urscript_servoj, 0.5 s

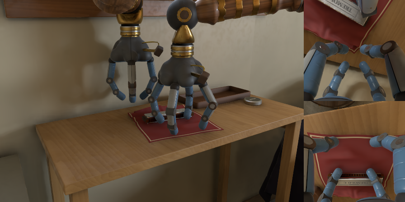R joints -18 29 -69 68 27 -81 22, 386 258 784, 0 0 -100, 55 83 0, 100, tips 0 -60 179, 59 0 179, 0 60 178, -59 0 179. L joints -87 -27 77 96 26 -89 5, 524 378 830, 0 0 -100, -100 10 0, 43, tips 0 31 179, 31 0 179, 0 -31 179, -31 0 179. Torso joints 578. Base. Camera -301 459 1059, 94 -16 -29, -17 -98 -1
servoj([-0.3096, 0.5046, -1.1974, 1.1895, 0.4721, -1.4066, 0.3910]) # right
rq_move(125) # right
set_thumb([0.000, -0.060, 0.179]) # right
set_index([0.059, 0.000, 0.179]) # right
set_middle([0.000, 0.060, 0.178]) # right
set_ring([-0.059, 0.000, 0.179]) # right
servoj([-1.5197, -0.4688, 1.3512, 1.6786, 0.4525, -1.5617, 0.0951]) # left
rq_move(199) # left
set_thumb([0.000, 0.031, 0.179]) # left
set_index([0.031, 0.000, 0.179]) # left
set_middle([0.000, -0.031, 0.179]) # left
set_ring([-0.031, 0.000, 0.179]) # left
set_torso([0.578])
set_base([0.000, 0.000, 0.0000])

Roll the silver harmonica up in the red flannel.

servoj([-0.2019, 0.4684, -1.2209, 1.3311, 0.4386, -1.5065, 0.3601]) # right
rq_move(156) # right
set_thumb([0.000, -0.046, 0.179]) # right
set_index([0.046, 0.000, 0.179]) # right
set_middle([0.000, 0.048, 0.179]) # right
set_ring([-0.046, 0.000, 0.179]) # right
rq_move(198) # left
set_middle([0.000, -0.032, 0.179]) # left
set_ring([-0.032, 0.000, 0.179]) # left
set_base([0.000, 0.000, 0.0001])
